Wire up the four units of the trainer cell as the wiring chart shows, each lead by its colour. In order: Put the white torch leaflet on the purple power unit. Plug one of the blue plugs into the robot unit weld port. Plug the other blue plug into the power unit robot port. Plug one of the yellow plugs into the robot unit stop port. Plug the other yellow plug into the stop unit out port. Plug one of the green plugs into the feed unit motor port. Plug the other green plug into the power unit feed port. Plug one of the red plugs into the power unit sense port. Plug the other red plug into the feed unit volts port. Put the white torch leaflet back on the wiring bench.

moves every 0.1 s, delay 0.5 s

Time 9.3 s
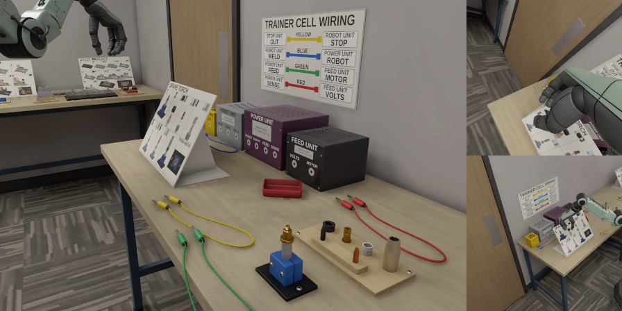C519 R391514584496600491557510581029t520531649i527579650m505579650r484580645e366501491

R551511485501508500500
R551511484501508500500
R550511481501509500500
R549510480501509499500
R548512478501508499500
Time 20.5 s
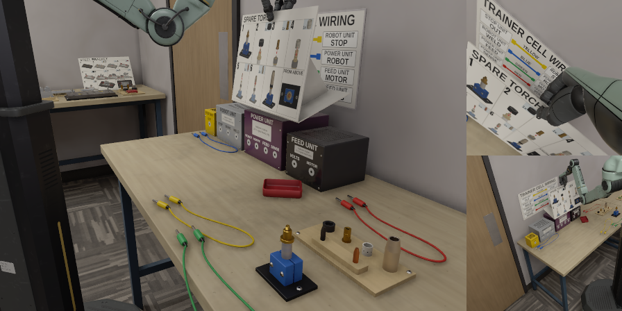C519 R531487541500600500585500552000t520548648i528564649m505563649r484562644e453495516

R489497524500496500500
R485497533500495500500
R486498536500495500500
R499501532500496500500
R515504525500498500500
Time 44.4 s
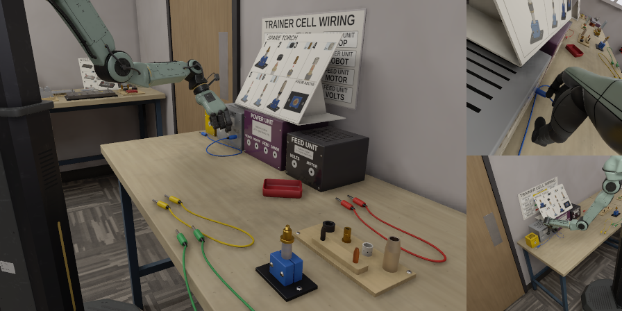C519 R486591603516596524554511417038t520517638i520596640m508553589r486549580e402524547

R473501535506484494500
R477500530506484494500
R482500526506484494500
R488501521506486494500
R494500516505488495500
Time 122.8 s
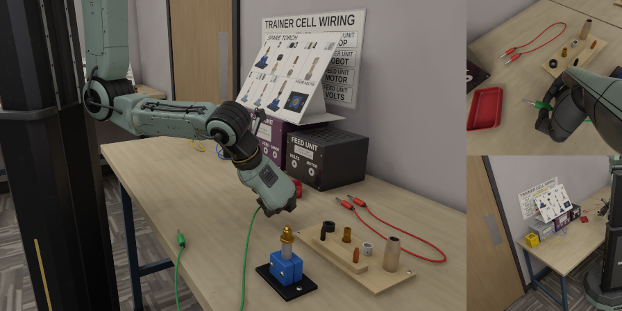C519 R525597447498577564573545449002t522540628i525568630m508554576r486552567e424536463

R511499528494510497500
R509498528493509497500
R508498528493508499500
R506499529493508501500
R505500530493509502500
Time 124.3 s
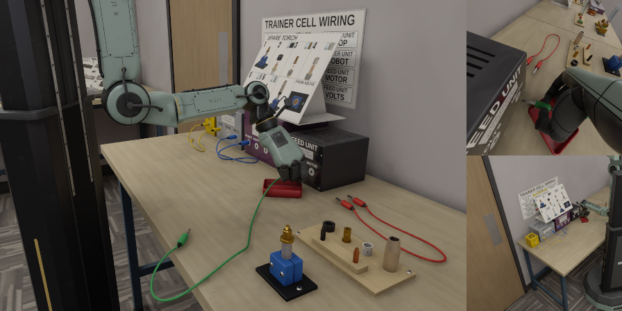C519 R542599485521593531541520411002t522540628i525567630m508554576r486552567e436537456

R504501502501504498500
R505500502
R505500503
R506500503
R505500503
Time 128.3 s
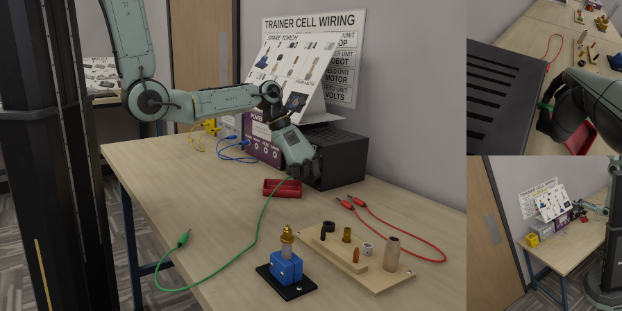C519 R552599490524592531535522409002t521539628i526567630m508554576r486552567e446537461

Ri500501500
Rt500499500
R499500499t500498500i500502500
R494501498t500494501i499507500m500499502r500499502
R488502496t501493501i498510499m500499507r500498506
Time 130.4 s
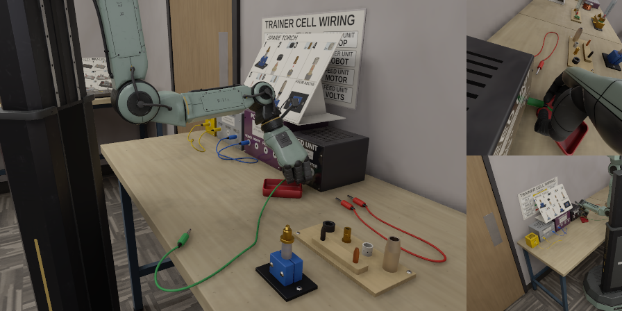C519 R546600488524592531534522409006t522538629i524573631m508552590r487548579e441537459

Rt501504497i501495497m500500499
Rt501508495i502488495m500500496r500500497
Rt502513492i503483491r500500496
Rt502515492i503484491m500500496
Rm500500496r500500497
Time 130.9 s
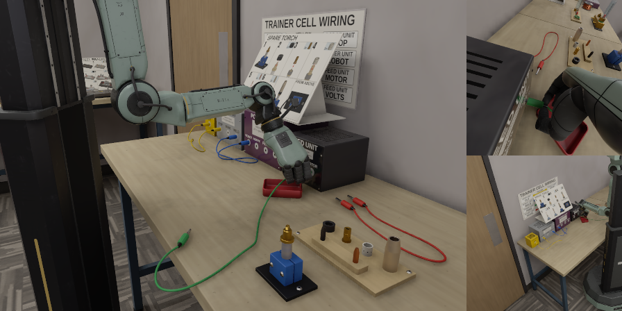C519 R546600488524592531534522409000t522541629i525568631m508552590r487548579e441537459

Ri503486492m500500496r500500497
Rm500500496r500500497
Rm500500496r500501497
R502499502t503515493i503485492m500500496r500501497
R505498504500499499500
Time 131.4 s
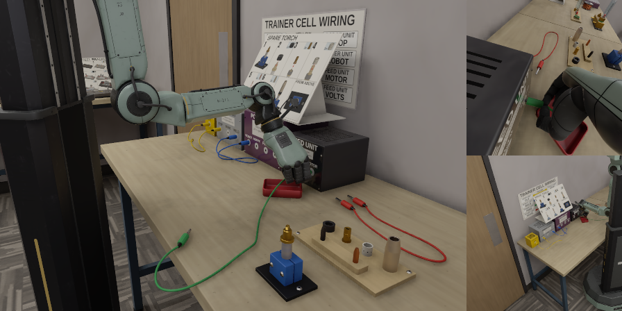C519 R546600488524592531534522409000t522544627i525564629m508552585r487548575e441537459

R507498505m500501497r500501497
R509498506
R510498507
R511498508t503515492i503484491m500501500r500502499
R510498507
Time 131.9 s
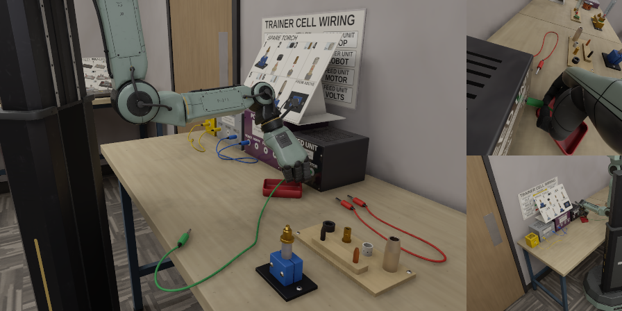C519 R546600488524592531534522408000t522544627i525564630m508552579r487549571e441537459

hold
hold
R504498503
R498499500
R498499499500500500500
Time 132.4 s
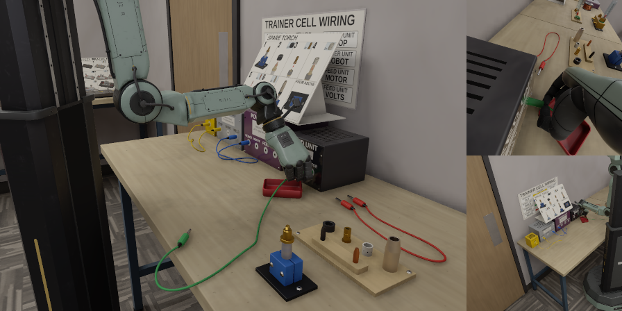C519 R548600488524592531534521408000t521545627i525565630m508554576r486551568e443537460

hold
hold
R499499500
hold
R500499500t502509495i502490494m500499503r500499503
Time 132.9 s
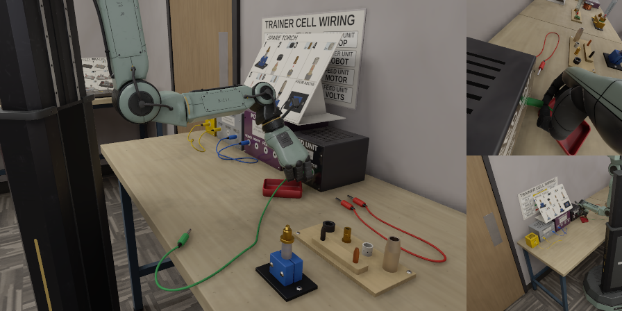C519 R547600488525592531534522409000t522545628i526565630m508554576r486552567e442537459

R501499500t501498499i500504498m500500507r500497508
R501498501t500490501i498512500m499499512r500499508
Rt499489501i496514500m499499509r500498508
Rt500491501i497511501m500499506r500499505
R500501500t500497500i498504500
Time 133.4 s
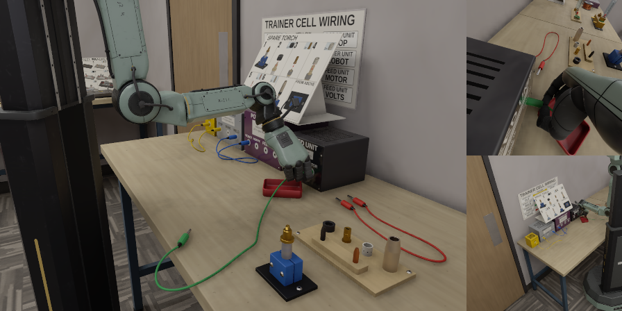C519 R547600488524592531534522408000t522545628i526565631m508554576r486552567e442537459

R499499499i499500500
R493490494500499500500
R487482488500497502500i500499500
R484484485501492505500
R482490485501488508500
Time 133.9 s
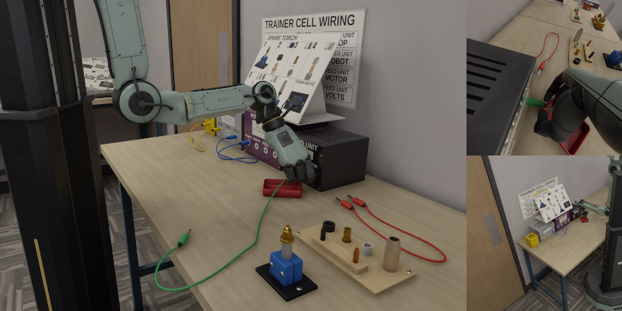C519 R547599488525592531534522409012t522534629i524579631m508552589r487549578e442537459

R481493485501486509500
R479493484502484509500
R477492483502484509500
R475491482503485508500
R472491480504485508500
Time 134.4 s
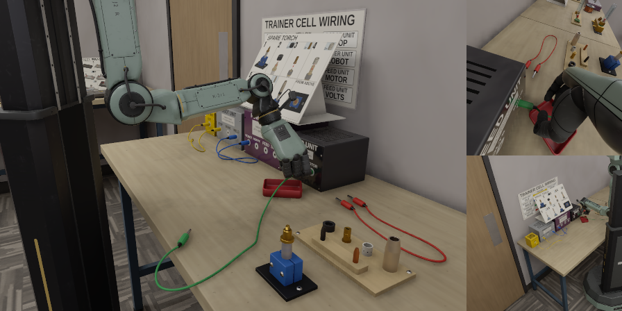C519 R541593483517593533541524412013t522534629i523579631m508552589r487549579e435537456

R472491478504484508500
R475493474504485506500
R478496470504486505500
R482499467505488504500
R486502464505490502500
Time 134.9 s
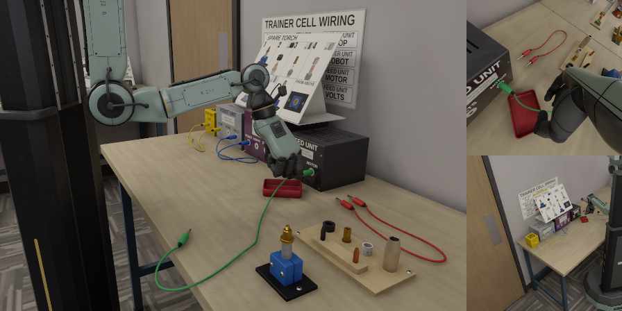C519 R527589474491592539560536429013t522534629i523579631m508552589r487549579e426536455

R487505464504491500500
R486505465503492499500
R484505466503493498500
R482505467504494497500
R479505469504494496500
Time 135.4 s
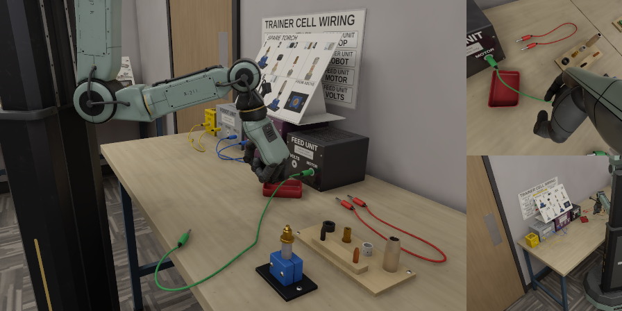C519 R514586458472586543572548450013t522534629i523579631m508552589r487549579e422536460

R477505470503495496500
R476505475502496495500
R474505480501497493500
R471505484500498493500
R471505486500499493500
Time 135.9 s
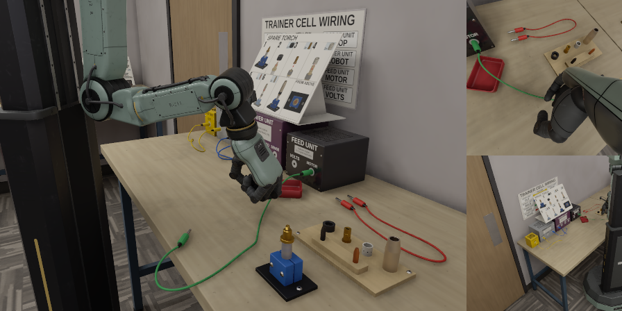C519 R507588440470584546579549464013t522534629i523579631m508552589r487549579e424536464

R473505488499499492500
R473506489499499492500
R473507489499499492500
R474507490499499492500
R474507490498500492500
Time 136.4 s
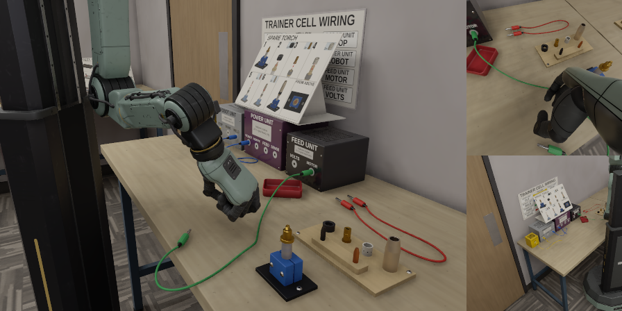C519 R491591426478585548588538472013t522534629i523579631m508552589r487549579e425535474

R474508491498500492500
R474508491499500492500
R473508491498499492500
R474509491497499492500
R482507493498500494500
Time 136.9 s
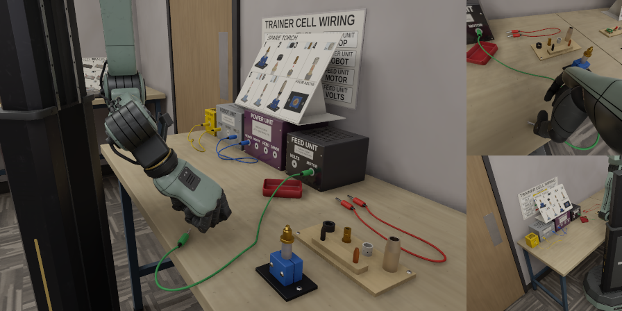C519 R478594420492588547593523472013t522534629i523579631m508552589r487549579e430534480

hold
R499500500
hold
hold
R506503503
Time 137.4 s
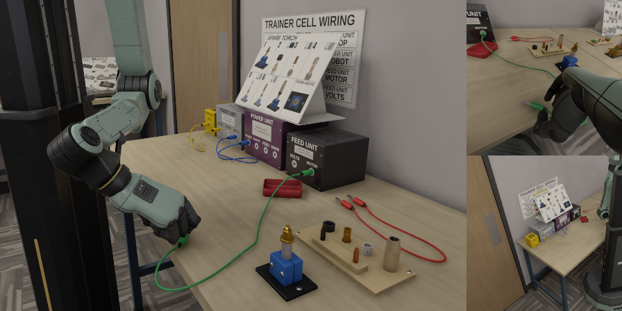C519 R464599414510590542596503471013t522534629i523579631m508552589r487549579e440535478

R513508507501500501500
R518511510
R519511511
R513512507
R504514502
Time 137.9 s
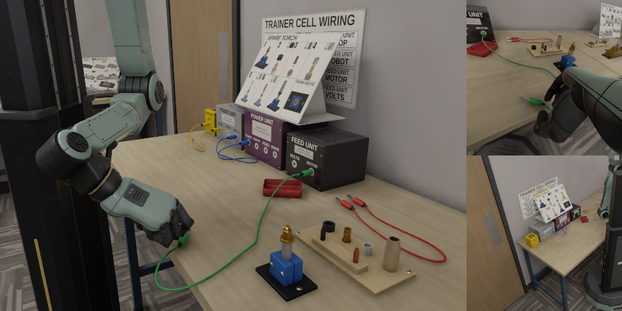C519 R463599414510590542596503471013t522534629i523579631m508552589r487549579e440535478

R500514500
R500512500
R500508500
hold
hold
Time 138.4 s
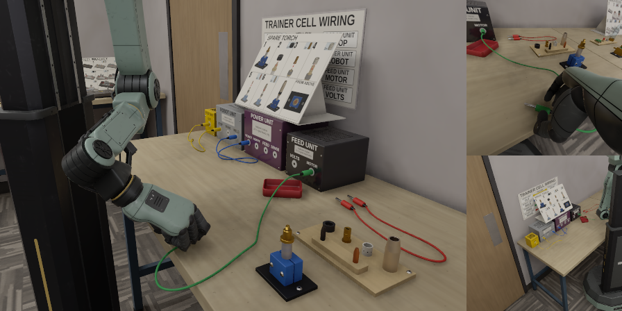C519 R471606419509590543596505471013t522534629i523579631m508552589r487549579e437534481

hold
Ri499501502
hold
hold
Rt500503500i500498501
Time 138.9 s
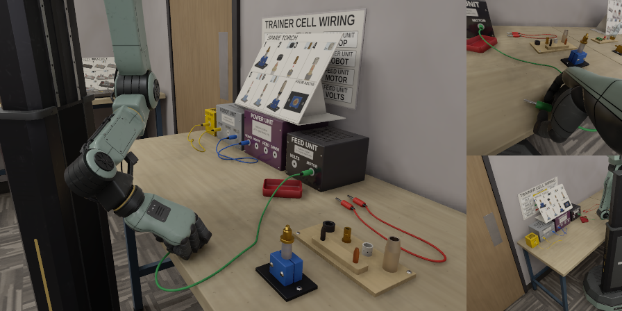C519 R471610419510590543596503471012t522534628i524578629m508552590r487549579e438534480

Rt500505500i500496501
hold
Ri500496501
Ri500496501
Rt499501500i500496501
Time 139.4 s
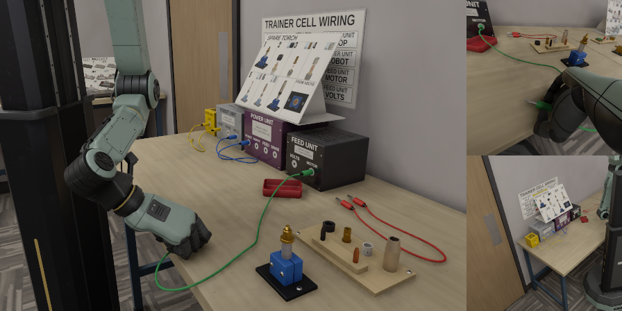C519 R471610419510590543596503471012t522534628i523578630m508552590r487549579e438534480

Rt499502500i500496501
Ri500501501
Rt500502499i500498499m500500499
Rt501508496i502492496m500500497r500500497
Rt502513493i503486493m500500496
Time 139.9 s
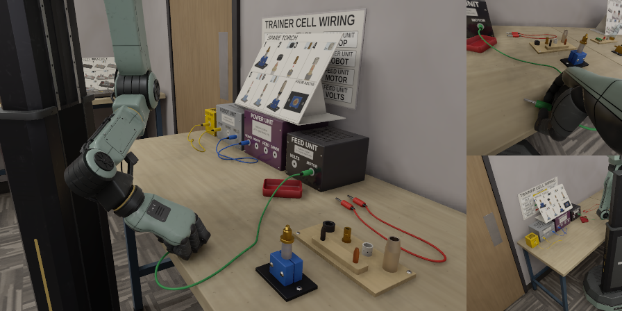C519 R471610418510590543596503471005t523539628i524573630m508552590r487549579e438534480

Rt501514493m500500496r500500496
Rt501515494i501487494m500500496r500500497
Ri501487494m500500496r500500497
Rm500500496r500500497
Rm500500496r500501497
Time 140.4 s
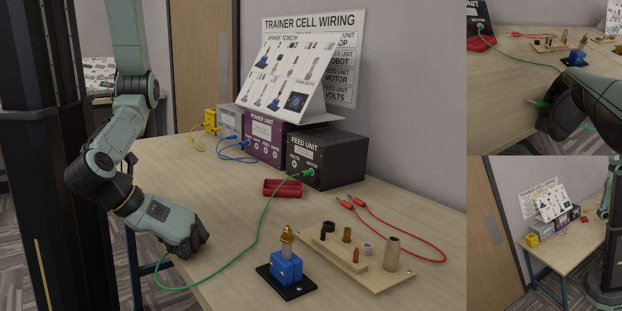C519 R471610419510590543596504471001t523541627i525570629m508552587r487549578e438534480

hold
Rt502514493m500500497r500501497
R501497501501500501500
R503488501501500502500m500501498r500501497
R507484503501499505500t502512494i502489495m500501498
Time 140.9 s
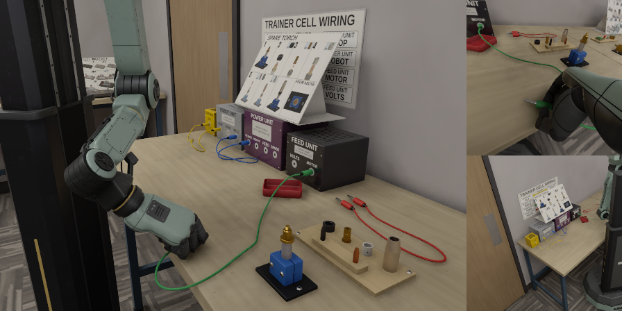C519 R471610419509590543596504471000t522541627i525569629m508552582r487549573e438534480

R511488505502499507500t502510495i502491496m500501498r500501498
R509493504502500506500t502512495i502489495m500501499r500501499
R504497501t502514493i502487493
R501499500500500500500t502513494i502488494
R500500500t501508497i501493497m500500499
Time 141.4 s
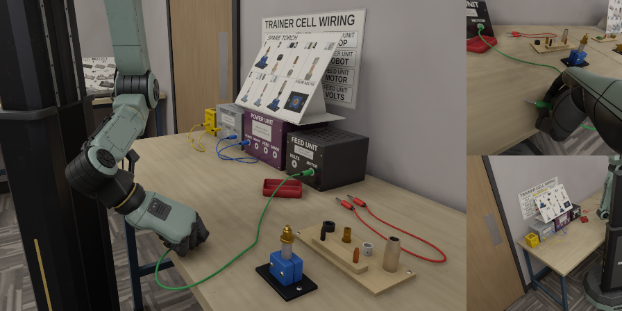C519 R472606419507590544596507471001t522541628i525569629m508553577r487551568e436534482

Rt501505498i501495498
R505498502501500502500
R513493505501499507500t501506497m500500501
R518490508502499511500
R519490510502500512500t501507496i501494497
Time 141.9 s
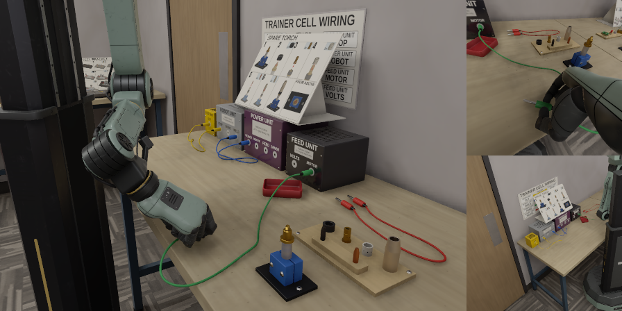C519 R475604420500589545595514472001t523541628i525569629m508554575r487552567e434534482

R519491510502500512500t501510496i501492496
R519492511502500512500t502512495i502490495
R520492512502500513500t502513494i502489494
R520493513502500513500t503515493i503487493
R518494517501500512500
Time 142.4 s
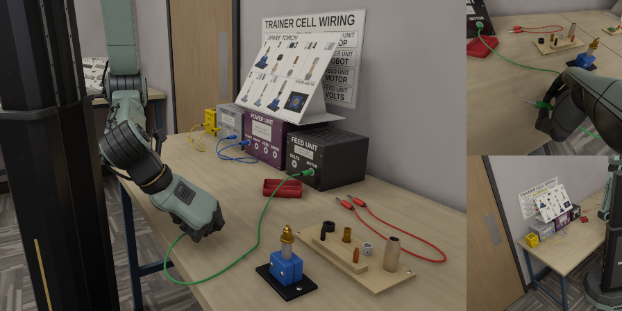C519 R480601423489587547593526473002t523541628i525570630m508554576r487552567e428534480

R517494521499501513500t502516492i502485492
R515495524498502512500
R512495528497502510500
R509496531496502510500
R507496533495502509500
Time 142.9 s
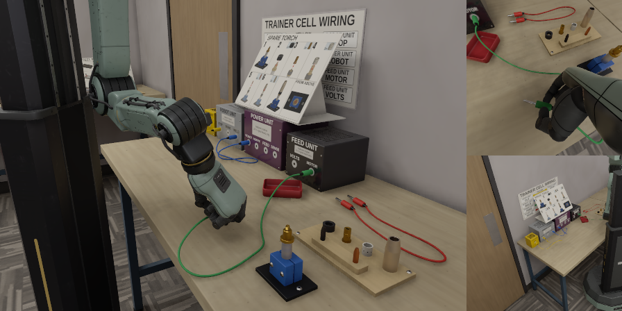C519 R490596430467580549583550475001t523542628i526570630m508554576r487552567e425535470

R504496534495503508500
R502496535494503507500
R500496535494503506500
R498497535494504506500
R496497536494504505500
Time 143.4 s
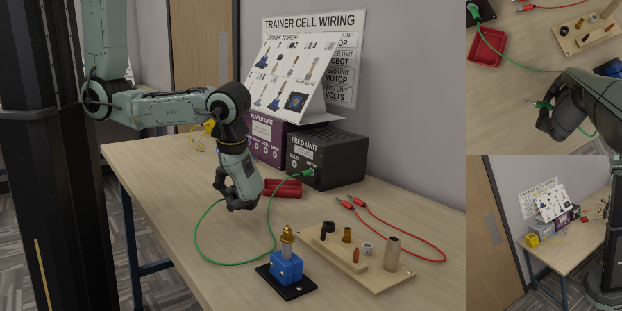C519 R495594444452575546570564469001t522542628i524569630m508554576r487552567e423536464

R495497536494504504500
R492497536494504503500
R491497536494504501500
R492499536494505499500
R493500535495506497500
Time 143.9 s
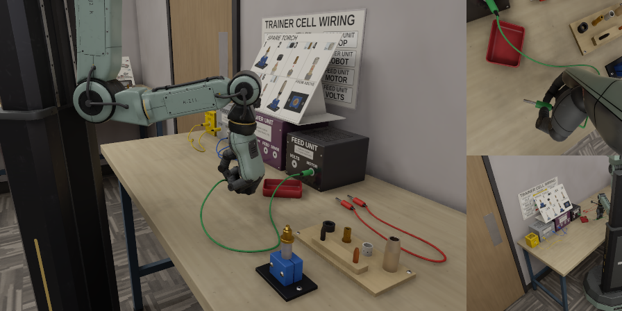C519 R495592463444573539559568456001t522542628i525569630m508554576r487552567e422536458

R496500535495507495500
R502502536496508492500
R509504536496509488500
R514505535496509486500
R515505533497509485500
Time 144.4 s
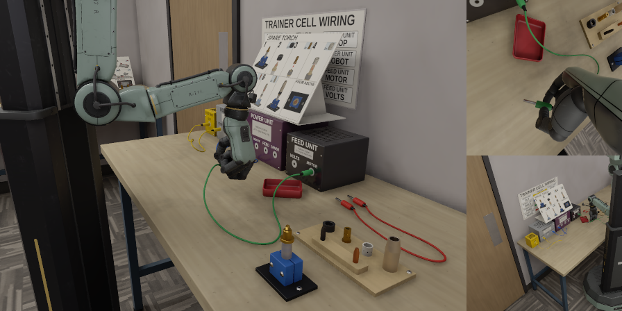C519 R491591485446578532553561441001t522542628i525569630m508554576r487552567e423536451

R515505531497508484500
R515505530497508484500
R515505530498508485500t503514493i502487494
R515506529498508485500t503512494i502489495
R515506529497508484500t502508497i501492497m500500499
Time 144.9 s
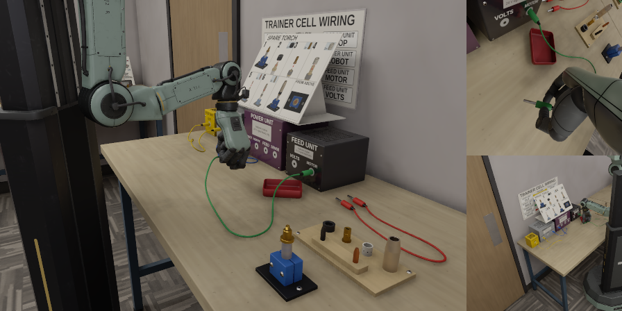C519 R495593505469590530554543427001t522542628i525569630m508554576r487552567e430537450

R514506529498508484500
R513506528498508484500
R513505527498508485500m500500501
R511504524498507487500
R508503519498505489500t501508497i501493497
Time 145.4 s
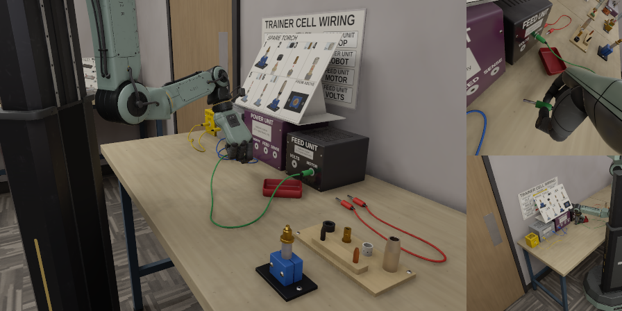C519 R505596521502596527552522417001t523542628i524570630m508554576r487552567e438537458

R504502510499503494500
R501500503
Rt502508496
hold
hold
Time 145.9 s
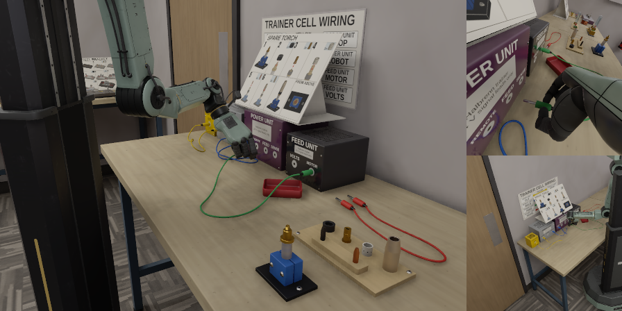C519 R513599536532592520543505410002t523541629i524570630m508554576r487552567e444535473

R501500500501499500500
R503500501502499497500
R505499502502499495500
R505499503502499497500
R505500503
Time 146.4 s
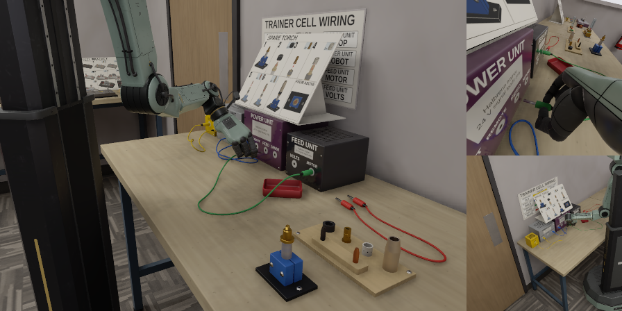C519 R514599537536591519541503409002t523541629i524570631m508554576r487552567e444535474

R506500503
R506500503
hold
hold
R500499500
